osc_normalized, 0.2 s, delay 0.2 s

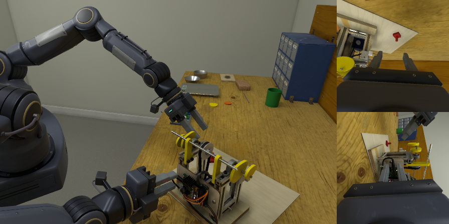R 360 -417 899, 97 15 -17, 17 3 98, 22. L 540 -305 930, 34 -62 -70, 88 48 0, 59. Camera 112 -786 1308, 49 75 -44, 84 -54 1

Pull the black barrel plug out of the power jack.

[0.032, 0.005, -0.005, 0.000, 0.000, 0.000, 0.60, -0.068, 0.081, 0.052, 0.000, 0.000, 0.000, -0.09]
